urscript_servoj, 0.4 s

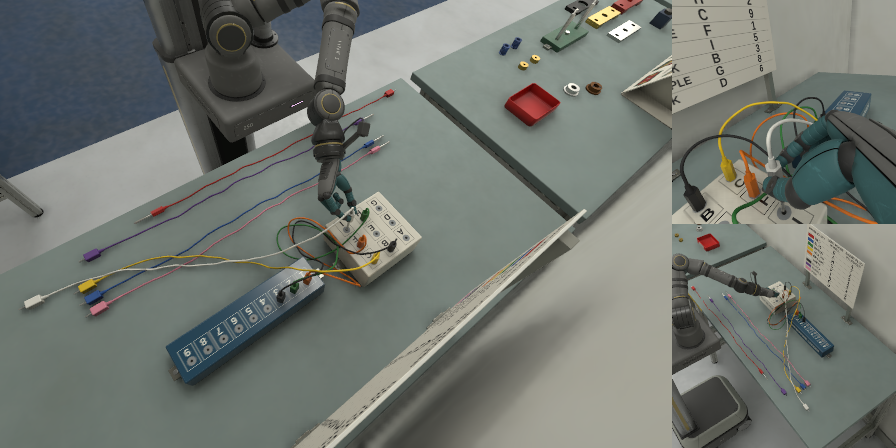R joints -71 62 -77 123 -37 -15 166, 573 -35 134, 77 19 -61, 25 -97 2, 2, tips 12 29 104, 14 50 105, 6 38 53. Torso joints 578. Base. Camera 804 -329 747, -33 36 -87, 62 78 10
servoj([-1.2335, 1.0820, -1.3524, 2.1455, -0.6480, -0.2541, 2.8895])
rq_move(248)
set_thumb([0.012, 0.029, 0.104])
set_index([0.014, 0.050, 0.105])
set_middle([0.006, 0.038, 0.053])
set_torso([0.578])
set_base([0.000, 0.000, 0.0000])

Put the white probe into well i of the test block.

servoj([-1.2246, 1.0980, -1.3315, 2.1498, -0.5737, -0.2626, 2.8329])
rq_move(255)
set_thumb([0.014, 0.036, 0.102])
set_index([0.015, 0.044, 0.103])
set_base([0.000, 0.000, 0.0001])
